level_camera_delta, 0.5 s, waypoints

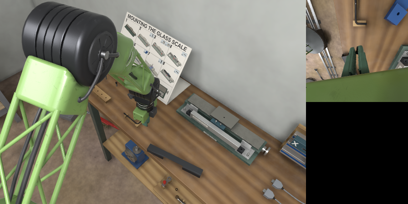R -29 899 594, 0 100 0, 48 0 88, 9. Base. Camera 1851, 0 78 62, 100 0 0

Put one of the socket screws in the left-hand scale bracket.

R674493582500505500491 B500500500
